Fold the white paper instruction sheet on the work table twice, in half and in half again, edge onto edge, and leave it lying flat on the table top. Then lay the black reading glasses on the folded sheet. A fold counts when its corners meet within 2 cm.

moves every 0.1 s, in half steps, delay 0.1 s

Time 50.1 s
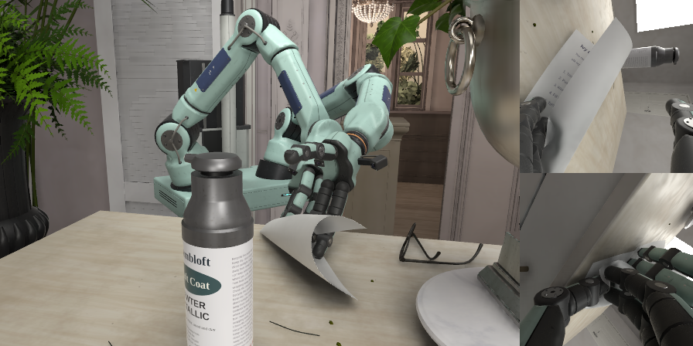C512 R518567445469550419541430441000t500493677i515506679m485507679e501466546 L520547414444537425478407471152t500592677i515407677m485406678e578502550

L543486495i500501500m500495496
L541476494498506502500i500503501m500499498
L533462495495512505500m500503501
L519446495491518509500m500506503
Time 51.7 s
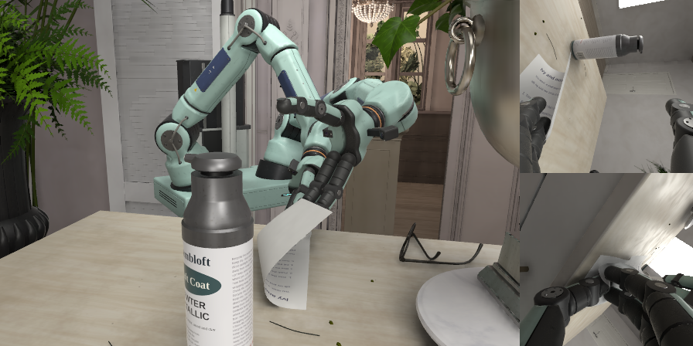C512 R518567445469550419541430441000t500493677i515506679m485507679e501466546 L515530407429526434481403482152t500592677i515409678m485410678e566512542

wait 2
L516512501
L530522503m500499500
L538530504
L536528504
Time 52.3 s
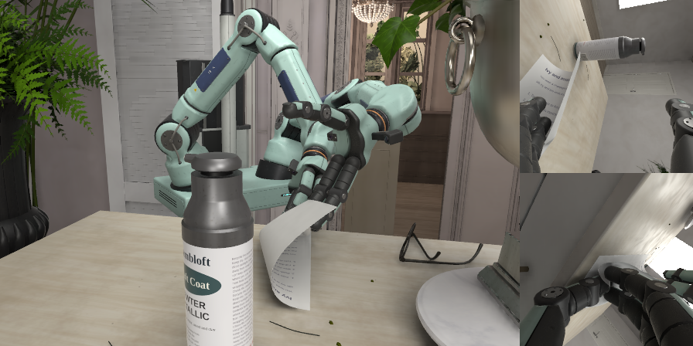C512 R518567445469550419541431441000t500493677i515506679m485507679e501466546 L520534408429526434481403482152t500592677i515409678m485409678e570514542

L538528504
L540526504
L544526505
L548524505
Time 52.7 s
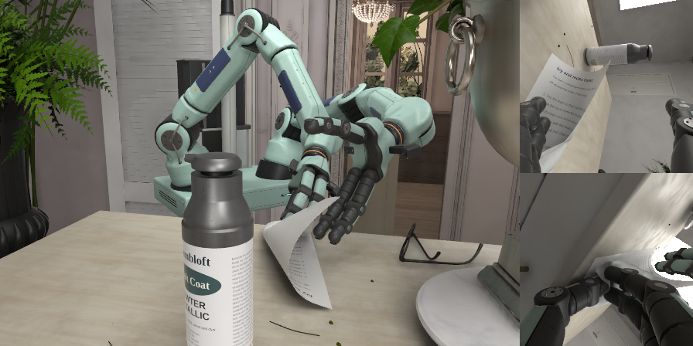C512 R518567445469550419541431441000t500493677i515506679m485507679e501466546 L529539409429526434481403482152t500592677i515409678m485409678e574517543

L550522506
L546520505
L528514504
hold
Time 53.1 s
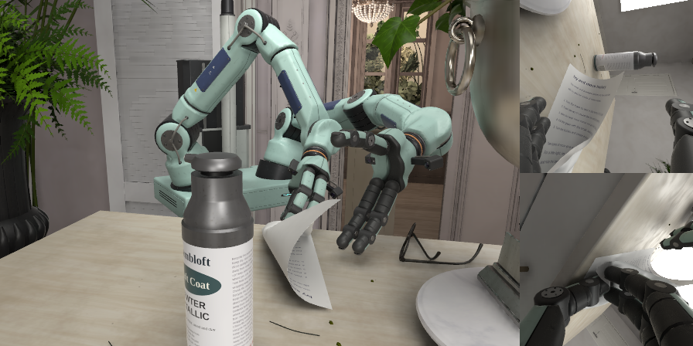C512 R518567445469550419541431441000t500493677i515506679m485507679e501466546 L537543410429526434481403482152t500592677i515409678m485409678e577520544

L500500500
hold
L500494502
L496462512
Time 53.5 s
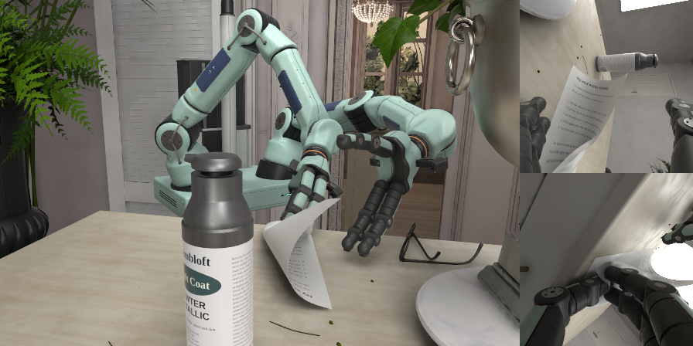C512 R518567445469550419541431441000t500493677i515506679m485507679e501466546 L537543410429526434481403482152t500592677i515409678m485409678e577520544

L495426521
L488410526e520436529
L480416527
L457430526
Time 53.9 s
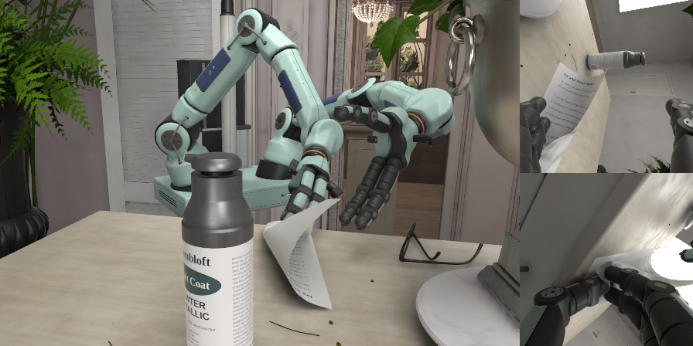C512 R518567445469550419541431441000t500493677i515506679m485507679e501466546 L536529414430526434481403482152t500592677i515409678m485409678e581507550

L435444524
L423468514
L427488501
L439508490
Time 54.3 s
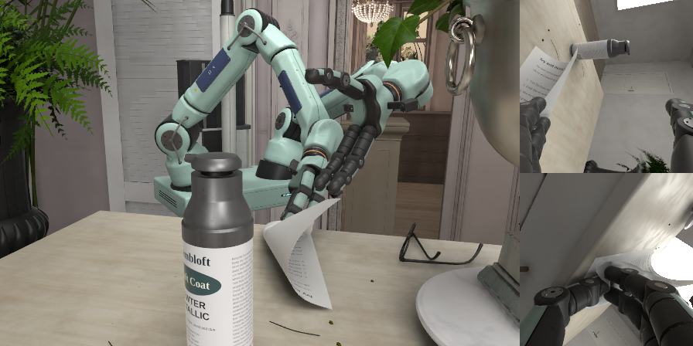C512 R518567445469550419541431441000t500493677i515506679m485507679e501466546 L522519418429526434481403482152t500592677i515409678m485409678e578499552

L454520485
L477528480
L494532477
L501536478
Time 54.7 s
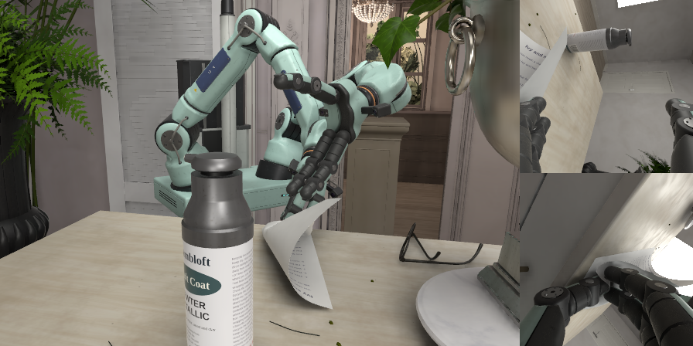C512 R518567445469550419541431441000t500493677i515506679m485507679e501466546 L514524414429526434481403482152t500592677i515409678m485409678e574503548

L501534480
L501534480
L501536482
L502536484
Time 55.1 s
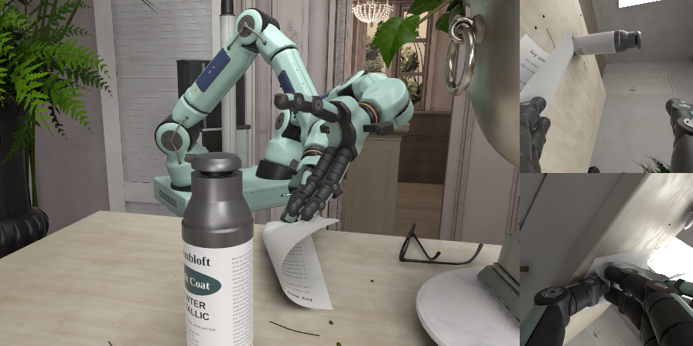C512 R518567445469550419541431441000t500493677i515506679m485507679e501466546 L514530410429526434481403482152t500592677i515409678m485409678e571510544

L504536488
L504538488
L502536490
L501524494
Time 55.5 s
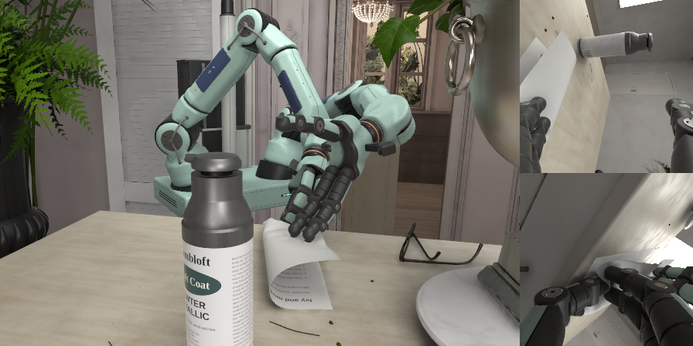C512 R518567445469550419541431441000t500493677i515506679m485507679e501466546 L515538407429526434481403482152t500592677i515409678m485409678e569516542

hold
hold
hold
hold
L498514500
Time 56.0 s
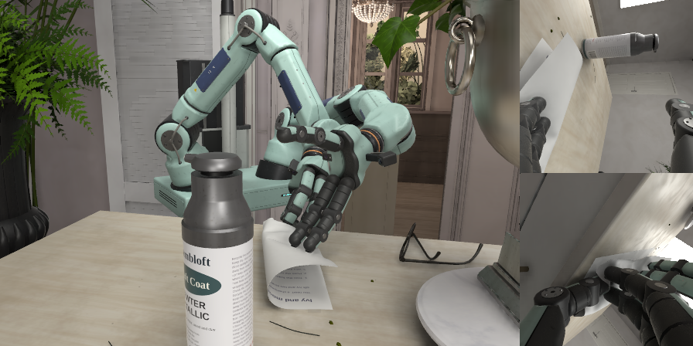C512 R518567445469550419541431441000t500493677i515506679m485507679e501466546 L515540407429526434481403482152t500592677i515409678m485409678e569516541

L498528500
L500534500
L500528500
L500522500
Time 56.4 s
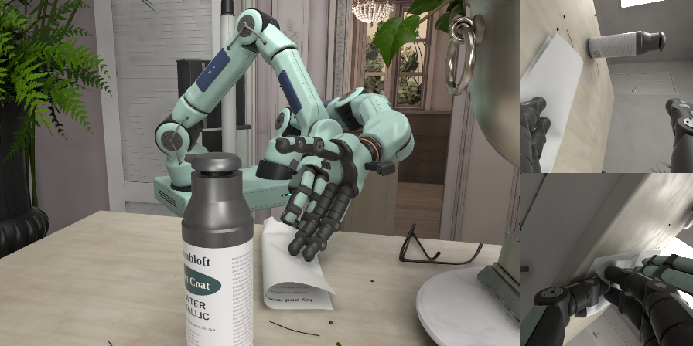C512 R518567445469550419541431441000t500493677i515506679m485507679e501466546 L515546407429526434481403482152t500592677i515409678m485409678e570519541

L500518500
hold
L500506500m500499499
hold
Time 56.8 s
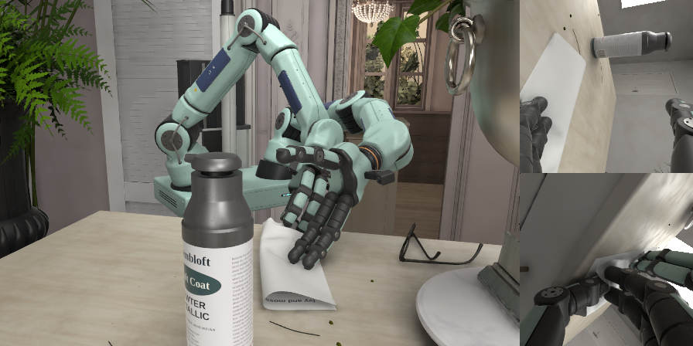C512 R518567445469550419541431441000t500493677i515506679m485507679e501466546 L515548407429526434481403482152t500592677i515411679m485412679e571520541

Lm500497498
Ri500491496m500492497 Li500497499
R502494498t500505497i500496497m500496498 L498506500m500496498
R504488499t500496499i500504499m500504499 L498510500
R502488512t500490499i500510499m500509499 Li500496499
R499492530t500489500i500510500m500510500 Li500495498m500495498
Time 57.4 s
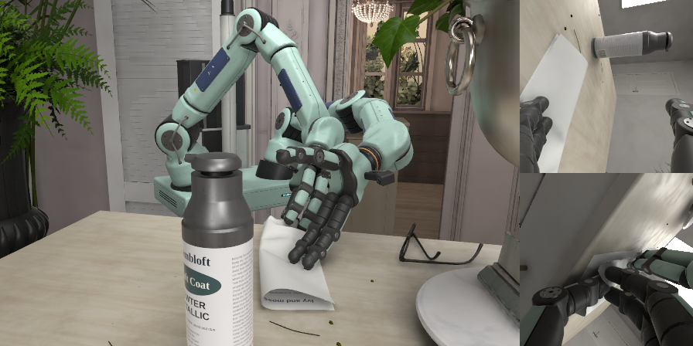C512 R519566446469550419541431441000t500489676i515510678m485510678e500465547 L515548407429526434481403482152t500592677i515413679m485412679e571520541

R498496538 Li500494498m500494498
R498498538t500497500 L498508498i500493497m500493498
R498498540m500501500
R496494540501498504500t500501500 Li500493497m500493498
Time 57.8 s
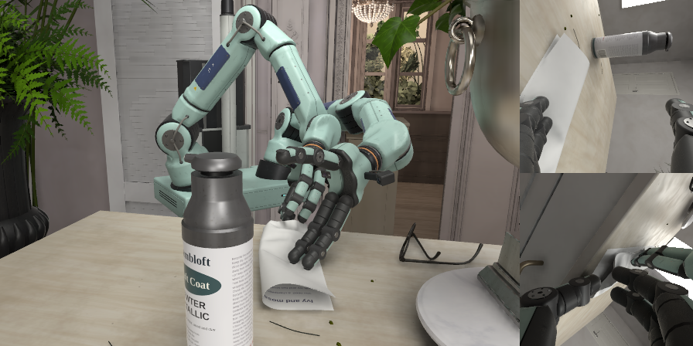C512 R518565456470550419542431441013t500481676i515517678m485517678e499463552 L515548407429526434481403482152t500592677i515412679m485412679e571520541

R476474535504484523500 Li500492497m500492497
R457454530507470546500
R451450517509462558500 Li500492496m500491496
R457454501510460564500e451468504 Li500492496
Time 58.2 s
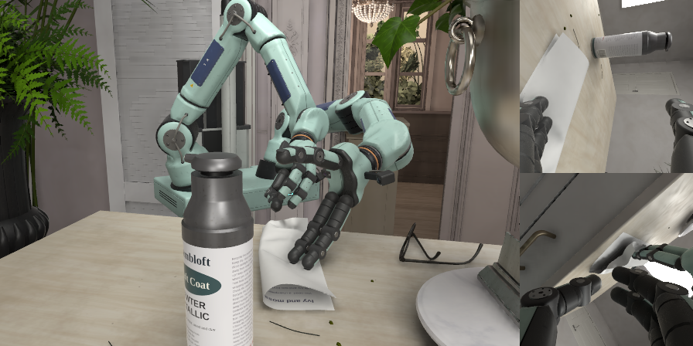C512 R510555461473545415574453452012t500482677i515517678m485517678e489455556 L515548407429526434481403483152t500592677i515411679m485411679e570520541

R461458490510460568500 Li500492496m500491496
R464460486507460570500
R467464481505462572500 Li500491496m500490495
R472468473505464572500
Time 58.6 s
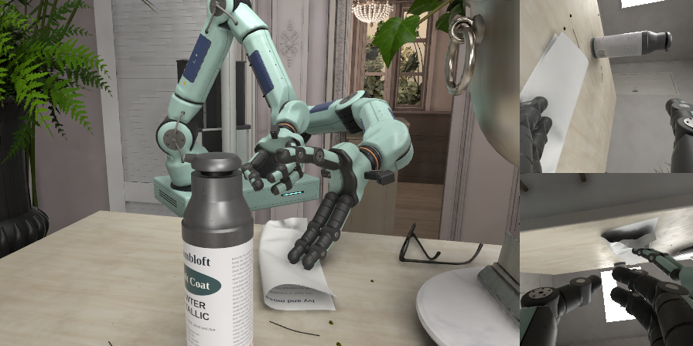C512 R504548458477537410596494473012t500482677i515517678m485517678e480450555 L515548407429526434481403482152t500592677i515411678m485411679e571520541

R479476464505464572500
R485482455503466573500 Li500491496
R492490448500468575500 Lm500490495
R499494445500468575500 Li500491496
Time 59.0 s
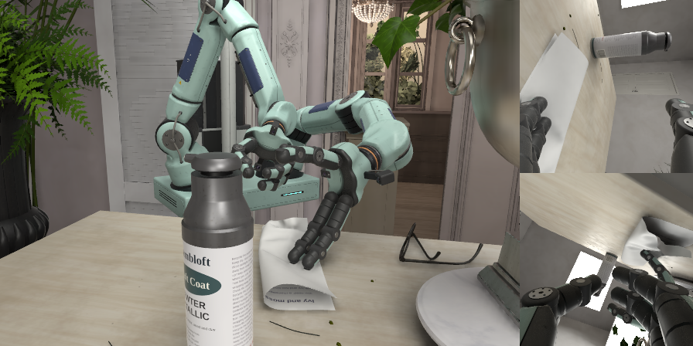C512 R500543449482528406588547498012t500482677i515517678m485517678e477450550 L515548407429526434481403483152t500592677i515410678m485410678e571520541

R499496441500470575500
R499496439498470575500 Lm500490496
R502498438496472576500 Lm500490496
R501498439496474576500 Li500491496
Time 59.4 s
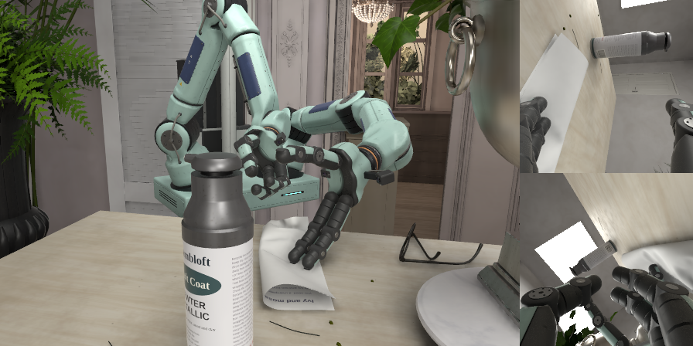C512 R501542436489519402549587512012t500482677i515517678m485517678e480454543 L515548407429526434481403483152t500592677i515410678m485410678e571520541

R499498439496476576500
R499498441495478572500 Li500490496
R500500464495486546500 Lm500489496
R502500486498494516500
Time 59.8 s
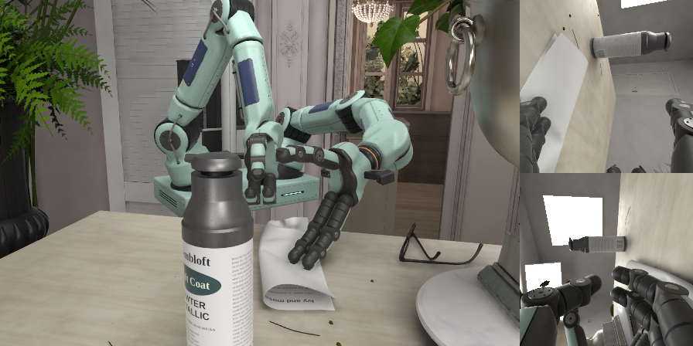C512 R501542425496512401501599512012t500482677i515517678m485517678e485459539 L515548407429525434481403483152t500592677i515410678m485410678e571520541

hold
R500500500 L500514500
R500500500
Rt500510500i500499502m500498502
Rt500529499i500504508m500497506 Lm500489494
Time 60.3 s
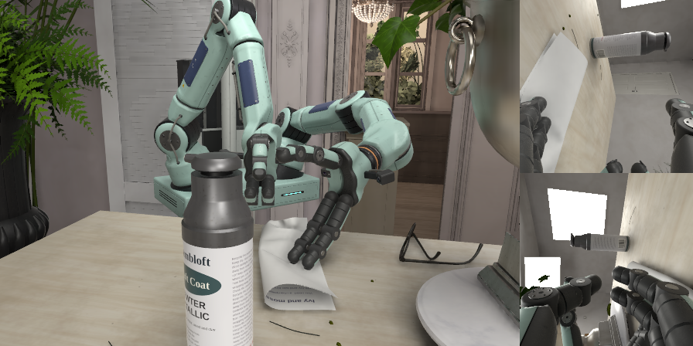C512 R501541425496512401500599512010t500484677i515517679m485517678e485458539 L515548407429525434481403483152t500592677i515409678m485410679e571520541

Rt500551490i500495509m500495509
Rt500552483i500500508m500501509
Rt500538483i500493502m500495503
Rt500526484i500492500m500492500
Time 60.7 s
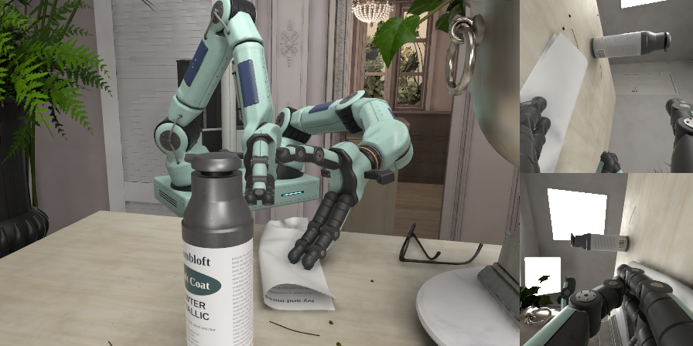C512 R501541425496512401500599512000t500522676i515527691m485527691e485458539 L515548407429525434481403483152t500592677i515409678m485410678e571520541

Rt500525482i500490499m500491500
Rt500522483i500490500 Li500491495
R501506496t500521484i500490500m500490499
R508530487500498500500t500521483i500490499m500486498
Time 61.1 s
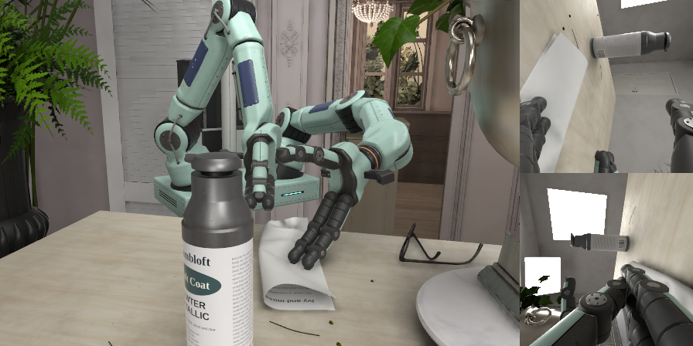C512 R501542425497512401500599512000t500523676i515530692m485529692e485459538 L515548407429525434481403483152t500592677i515409678m485410678e571520541

R515554480t500523481
R512560486500498500500i500489499m500491499
R507552497i500489499m500494500e528534476
R503546505t500523480i500490499
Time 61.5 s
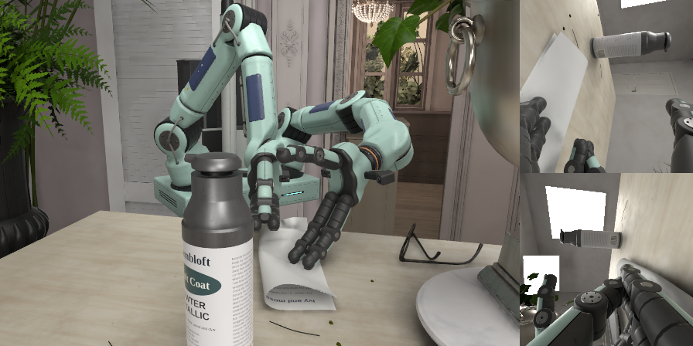C512 R503553422498512401500599512000t500523675i515529692m485529692e493467533 L515548407429525434481403483152t500592677i515409677m485410678e571520541

R505546505m500495500 Li500491497
R504540503t500523479i500490499m500491499
R500532500t500524480m500492499
R500526500t500525480i500490499m500488499
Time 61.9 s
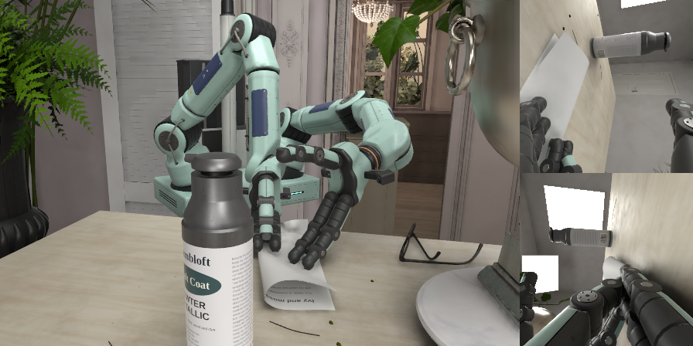C512 R504561423498512401500599512000t500521675i515528692m485528692e498473531 L515548407429525434481403483152t500592677i515409678m485409678e571520541

R502522500t500525482i500488499m500486498
R500516500t500528479i500487498m500484498
R498502498i500485498m500482497
R493472493t500527480i500483497m500481497
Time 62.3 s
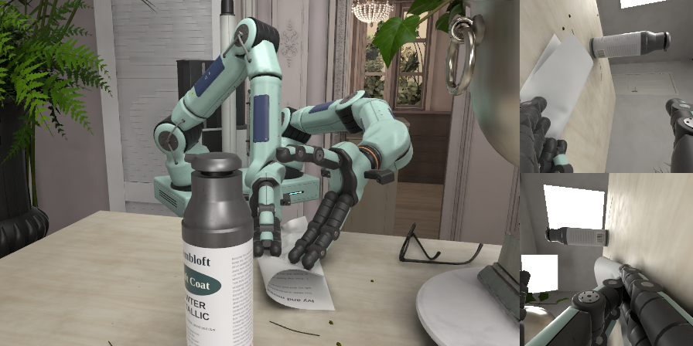C512 R504563423498512401500599512000t500522675i515527692m485527692e499474530 L515548407429525434481403483152t500592677i515409678m485409678e571520541

R486438484t500526481i500481497m500478496e452452511 Li500491495
R485428465i500483498m500484498
R487444443t500525483i500490499m500488498e470478499
R491472416i500489498m500489498e513514494
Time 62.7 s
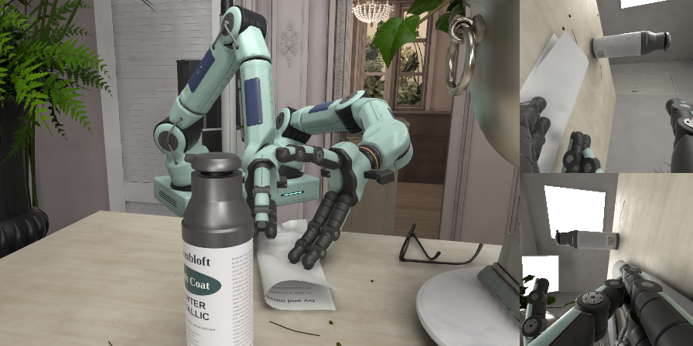C512 R501550414498512401501599512000t500522676i515528692m485529692e491467531 L515548407429525434481403483152t500592677i515409678m485409678e571520541

R494490396t500524482i500489499e543544484
R493500388t500522483i500491499m500488499e554564476
R495504392t500520484i500490499m500487498e553570472
R497516418t500522482m500489499e545568473
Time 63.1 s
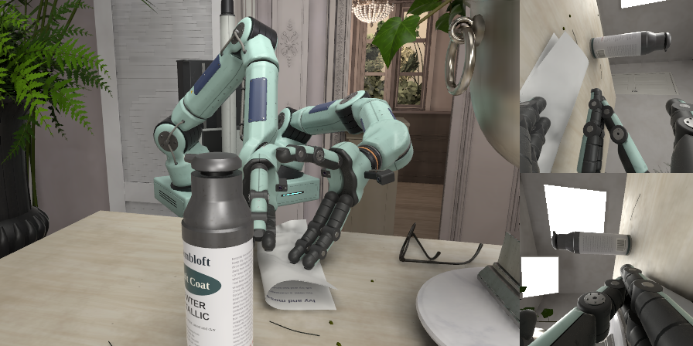C512 R500549391498512401500599512000t500523675i515529692m485528692e501479526 L515548407429525434481403483152t500592677i515409677m485409678e571520541

R499530445t500522481m500491499e538564478 Li500492497
R500546472e537562486
R502552486t500523479i500490499m500491499e538560492
R503544494i500491499m500491499e531548497
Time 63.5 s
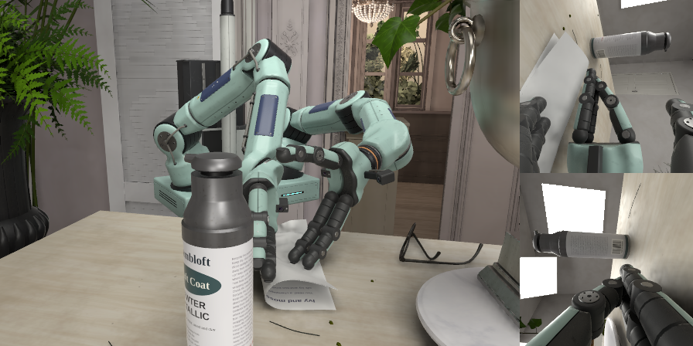C512 R500558386498512401500599512000t500522675i515528692m485528692e509492523 L515548407429525434481403483152t500592677i515409678m485409678e571520541

R500534498t500524481i500491499m500490499e522536499
R500526500t500523482i500490499
R500522498t500524482m500488498
R500516498t500528480i500490499m500486498
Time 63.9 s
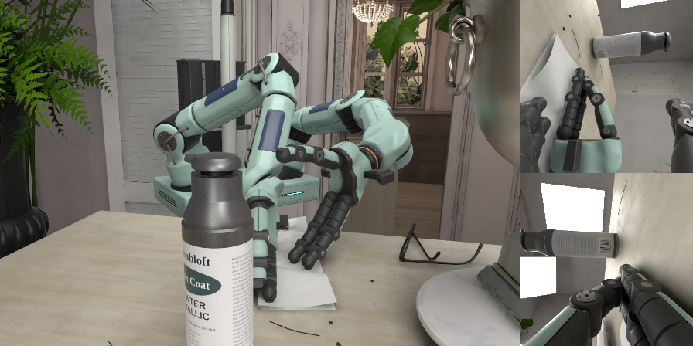C512 R500563386498512401500599512000t500521675i515527692m485527692e512498522 L515548407429525434481403483152t500592677i515409678m485409678e571520541

Rm500484498
Rt500525482m500483497
Rt500522484i500490499m500481497
Rt500522485m500479496
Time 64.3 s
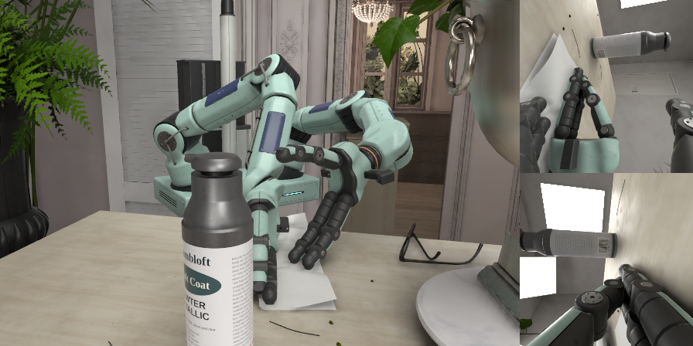C512 R500563386498512401500599512000t500522676i515527692m485526691e512498522 L515548407429525434481403483152t500592677i515409678m485409678e571520541

Rt500522486m500478495
Rt500523485m500476494
Rt500521486m500476494
Rt500519487m500475493 Lm500489496
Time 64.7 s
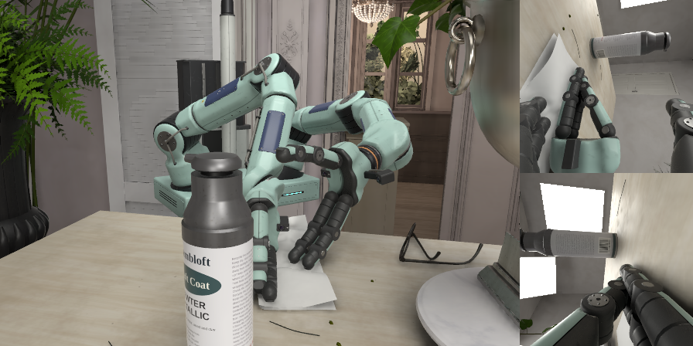C512 R500562386498512401501599512000t500524675i515529692m485524691e512498522 L515548407429525434481403483152t500592677i515409678m485409678e571520541

Rt500518488m500472492
Rt500520487m500471491
Rt500519487m500470491
Rt500520487m500470491 Lm500489494
Rt500519488m500468490 Lt500499500i500495497m500492495
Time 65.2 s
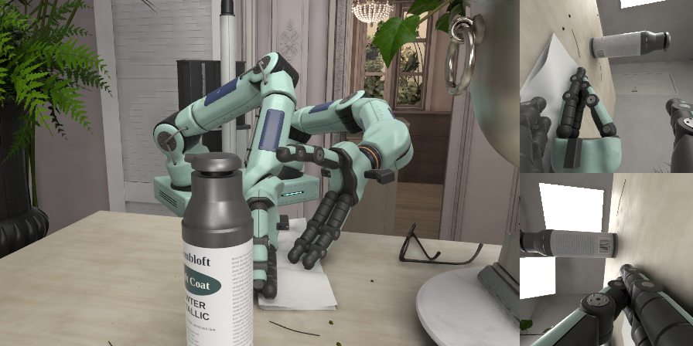C512 R500562385498513401501599513000t500523676i515529692m485522690e512497522 L515548407429525434481403483152t500592677i515409678m485410679e571520541

Rt500520487m500467490 L510490500495504495500t500495500i500503499m500502498
Rt500519488m500466490 L524454500488508488500t500492500i500507500m500507499
Rm500465489 L537432512475512480500t500491500i500511501m500511501
Rt500518488m500464489 L536438530464518472500t500490500i500512501m500512501
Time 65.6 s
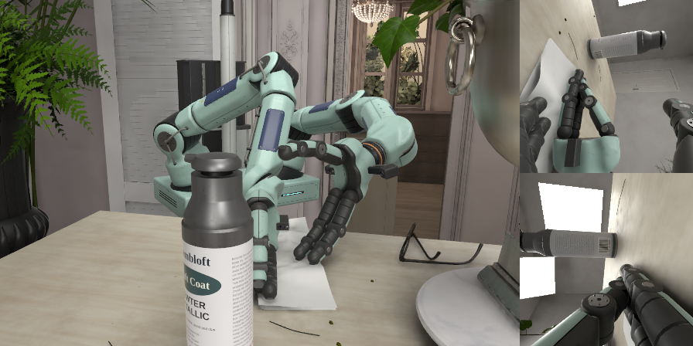C512 R500562385498513401501599513000t500523675i515529692m485522690e511497522 L519540408428525435472404493145t500584677i515416678m485417678e571517542

R499512506498498502500t500519488m500463488 L537456548455522467500t500491500i500511500m500511500
R500512510498494502500m500462488 L537468562447526461500t500493500i500511500m500511500e584478548
R499510516498490502500t500520487m500461487 L537476575442528456500t500494500i500511500m500511500e593490555
R501510522500486502500m500460487 L536482581438528456500t500495500i500511500m500511500e590494559
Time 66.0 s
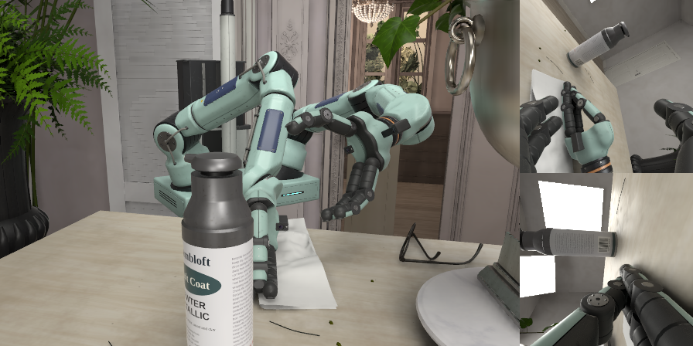C512 R500563386501513401501599513000t500523676i515528692m485521690e510495521 L526533419425523438452417528123t500575677i515429678m485429678e588512552

R500510524500484502500m500459486 L531488584436530456500t500494500i500511500m500511500e583502562
R502510529498484502500t500519488m500457485 L529488586434530457500t500493500i500511500m500511500e578510561
R503510531498482500500t500520487m500456484 L523494587434530459500t500492500i500511500m500511500e572518560
R503510533500482500500t500519487m500454483 L513498587432530459500t500491500i500511500m500511500e564526555
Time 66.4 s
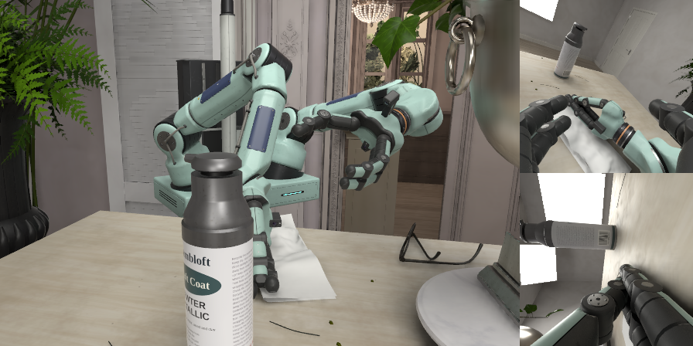C512 R501563391511512401499599512000t500522676i515528692m485520690e505490520 L533529437420520443440460570102t500567677i515442678m485442678e605513565

R503510535500482502500t500520487m500453483 L497506585431528461500t500491500i500512500m500512500
R502510537500480502500m500453482 L485512585431528463500t500491500i500512500m500512500
R504508539500480500500t500521486m500451481 L476516585431528463500t500491500i500505500m500505500
R504508539500480500500m500449480 L471516584429526464500t500491500i500505500m500505500
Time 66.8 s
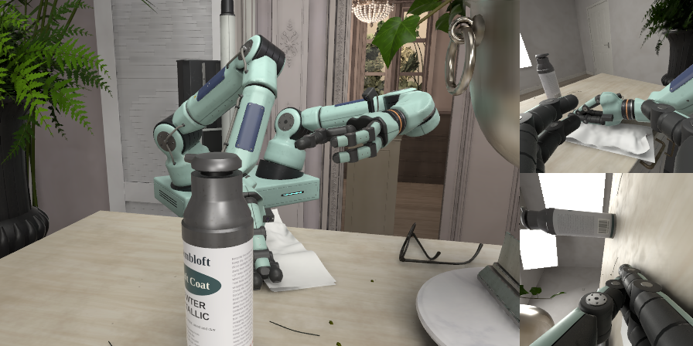C512 R502563398524513404497599512000t500521677i515527692m485519690e501485519 L531531456415517450452518586077t500556677i515456678m485456678e617520577

R504508539500480500500t500522486m500449479 L467520582428526466500t500491500
R504506539500482500500t500521486m500448479 L466522578430524469500t500490500
R504506537500482500500t500522486i500489498m500449479 L458524572430524469500t500498499i500503499m500503499e519568519
R505506535500484500500t500521487i500490499m500448478 L451528565430524471500t500499500i500501500m500501500
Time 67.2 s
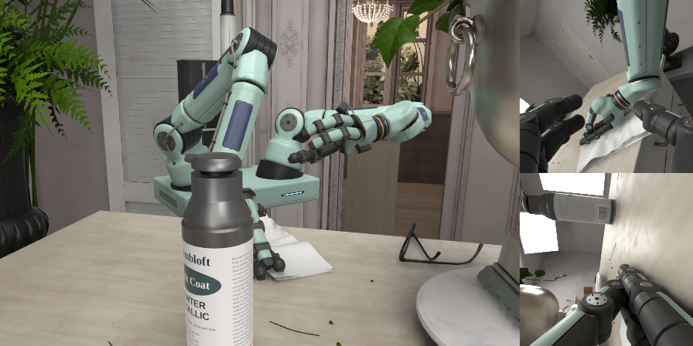C512 R503563406536513408495599512000t500521677i515526692m485519690e496481518 L524534473411515456477570568063t500545677i515459678m485459678e624533584

R501506531500486500500t500522486i500489498 L444534558429522473500t500498500
R502508529500488500500t500521487 L439538553429522473500t500495500i500502500m500502500
R503506521500492498500i500486498m500447477 L454526535449516480500t500498500i500499500m500499500
R502508512500496498500i500486497 L480512513477508492500t500499500i500499500m500499500
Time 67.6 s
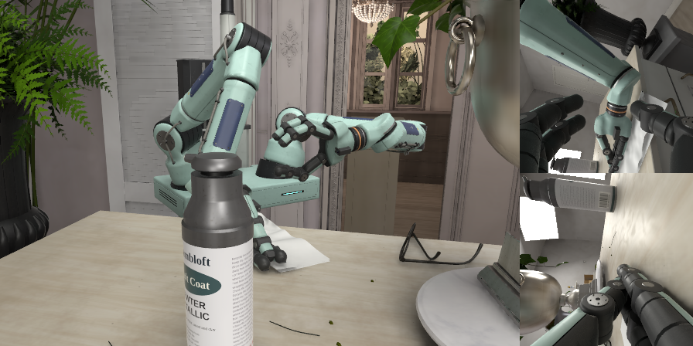C512 R504563412545513411494599511000t500521676i515524691m485519690e493479517 L512541485408513463503597525059t500542677i515461678m485461678e624546585

Ri500483497
R500506502i500480496
L500500500
Ri500479495
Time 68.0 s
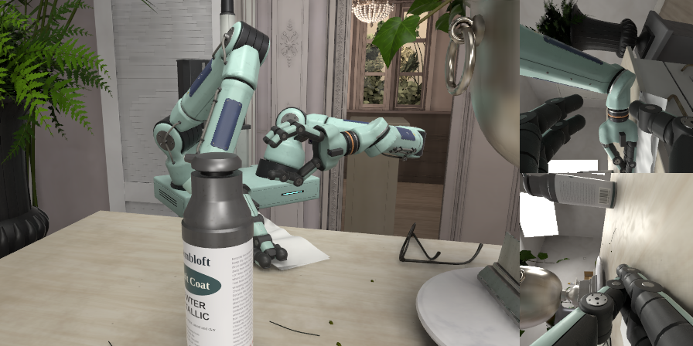C512 R504563413546513412494599511000t500521677i515523691m485518690e493479517 L511542486407512464505598520060t500542677i515460678m485460678e624547584

Ri500477494
R500490502i500476494
R497460504500498500500t500522486i500474493m500452480
R488442512500486500500t500521487i500476494m500481495e470458524 L487504504496502497500
R476454527506470503500t500521486i500485497m500490498e464470509 L463512514486506496500
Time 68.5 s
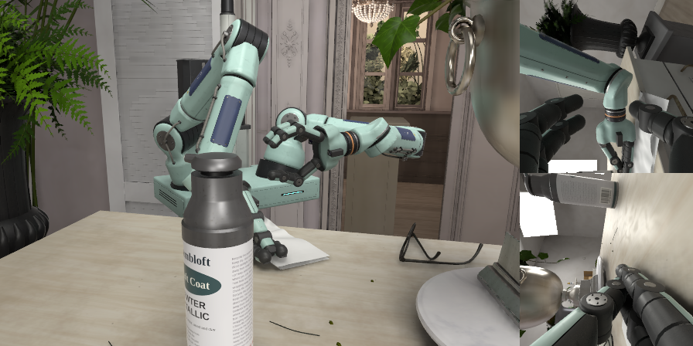C512 R504558413547513413493599511000t500521677i515522691m485518690e490474520 L511542486407512464505598520060t500542677i515460678m485460678e623547584

R466478533509458507500t500520487i500488498m500492499e465486488 L445522518481508495500
R464490537511450510500t500520487i500487498m500493499e446492467 L436526518477508492500
R464502539511450508500t500519486i500487499 L436530518475508492500
R471520528507466505500i500487499e440502458 L439534513477510494500
